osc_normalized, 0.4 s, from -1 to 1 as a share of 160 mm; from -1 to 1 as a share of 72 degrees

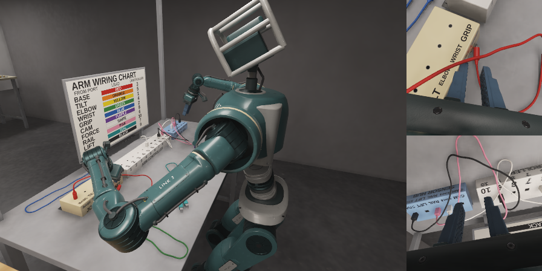R 445 -410 213, 34 0 -94, 0 100 0, 30. L 510 168 92, 28 -55 -79, -95 -25 -17, 20. Base. Camera -63 753 598, 30 -87 -39, -94 -33 3

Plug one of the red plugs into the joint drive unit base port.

[0.000, 0.000, 0.000, 0.000, 0.000, 0.000, 0.46, 0.004, -0.047, -0.103, -0.070, 0.098, 0.073, 0.64, 0.000, 0.000, 0.000]
